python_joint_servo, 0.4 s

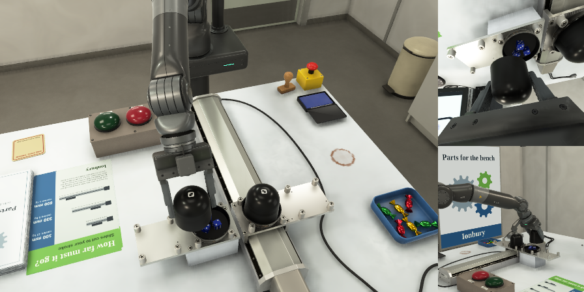R joints 19 53 7 53 6 41 -20, 900 -209 170, 57 0 -82, 0 100 0, 74. Camera 1300 -278 757, -67 21 -72, 30 95 0
arm.servo_j([0.338, 0.919, 0.126, 0.931, 0.098, 0.714, -0.348])
arm.gripper.move(0.074)

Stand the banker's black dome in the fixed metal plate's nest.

arm.servo_j([0.439, 1.024, 0.162, 0.775, 0.118, 0.786, -0.456])
arm.gripper.move(0.065)
